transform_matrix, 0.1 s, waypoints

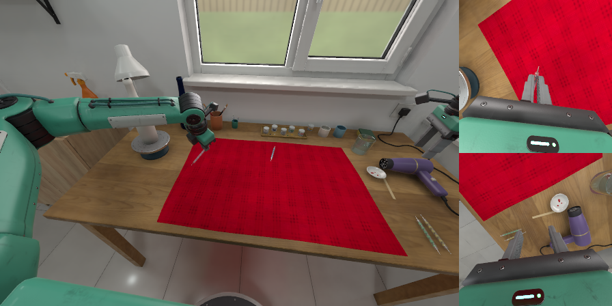R 606 -546 978, 0 0 -100, 96 -27 0, 50. L 626 171 896, 34 -2 -94, -59 -78 -20, 7. Camera 138 10 1307, 74 10 -66, 13 -99 0
right matrix: 0.274 0.962 -0.001 0.606 0.962 -0.274 0.000 -0.546 0.000 -0.001 -1.000 0.978; gripper: 0.050
left matrix: 0.729 -0.594 0.340 0.626 -0.627 -0.779 -0.015 0.171 0.274 -0.202 -0.940 0.896; gripper: 0.007

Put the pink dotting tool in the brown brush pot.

right matrix: 0.288 0.957 -0.001 0.606 0.957 -0.288 -0.001 -0.547 -0.001 -0.001 -1.000 0.978
left matrix: 0.748 -0.457 0.481 0.700 -0.491 -0.869 -0.062 0.178 0.446 -0.190 -0.875 0.917; gripper: 0.000
